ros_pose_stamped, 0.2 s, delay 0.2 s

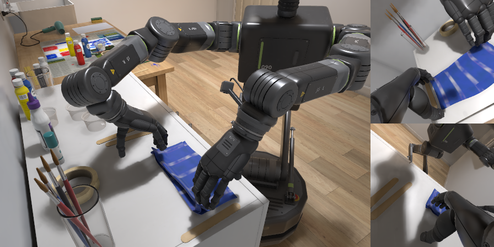R 585 -348 50, 6 -6 -100, -70 71 -8, 80, tips 15 0 124, 21 94 126, 4 95 125, -13 95 122, -27 94 107. L 667 -133 50, -6 5 -100, -70 71 8, 80, tips 15 1 124, 21 -94 125, 4 -94 125, -12 -95 122, -28 -96 107. Camera 1052 -94 482, -79 -22 -58, -25 97 -4
right_pose: {position: {x: 0.5849, y: -0.3479, z: 0.0497}, orientation: {x: -0.380, y: 0.924, z: -0.039, w: 0.015}}
right_gripper: {position: 0.0798}
right_thumb: {thumb_x: 0.0151, thumb_y: -0.0005, thumb_z: 0.1245}
right_index: {index_x: 0.0213, index_y: 0.0942, index_z: 0.1256}
right_middle: {middle_x: 0.0041, middle_y: 0.0946, middle_z: 0.1254}
right_ring: {ring_x: -0.0125, ring_y: 0.0948, ring_z: 0.1216}
right_little: {little_x: -0.0273, little_y: 0.0942, little_z: 0.1073}
left_pose: {position: {x: 0.6666, y: -0.1327, z: 0.0495}, orientation: {x: 0.378, y: -0.925, z: -0.036, w: 0.017}}
left_gripper: {position: 0.0798}
left_thumb: {thumb_x: 0.0146, thumb_y: 0.0006, thumb_z: 0.1241}
left_index: {index_x: 0.0212, index_y: -0.0943, index_z: 0.1253}
left_middle: {middle_x: 0.0037, middle_y: -0.0942, middle_z: 0.1251}
left_ring: {ring_x: -0.0124, ring_y: -0.0949, ring_z: 0.1216}
left_little: {little_x: -0.0276, little_y: -0.0958, little_z: 0.1067}

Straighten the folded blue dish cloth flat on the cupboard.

right_pose: {position: {x: 0.5864, y: -0.3485, z: 0.0465}, orientation: {x: -0.381, y: 0.924, z: -0.040, w: 0.017}}
right_thumb: {thumb_x: 0.0151, thumb_y: -0.0004, thumb_z: 0.1245}
right_index: {index_x: 0.0214, index_y: 0.0942, index_z: 0.1256}
right_ring: {ring_x: -0.0125, ring_y: 0.0953, ring_z: 0.1214}
right_little: {little_x: -0.0275, little_y: 0.0960, little_z: 0.1071}
left_pose: {position: {x: 0.6662, y: -0.1327, z: 0.0472}, orientation: {x: 0.377, y: -0.925, z: -0.039, w: 0.018}}
left_gripper: {position: 0.0797}
left_thumb: {thumb_x: 0.0147, thumb_y: 0.0008, thumb_z: 0.1242}
left_middle: {middle_x: 0.0039, middle_y: -0.0934, middle_z: 0.1253}
left_ring: {ring_x: -0.0129, ring_y: -0.0954, ring_z: 0.1211}
left_little: {little_x: -0.0275, little_y: -0.0959, little_z: 0.1068}
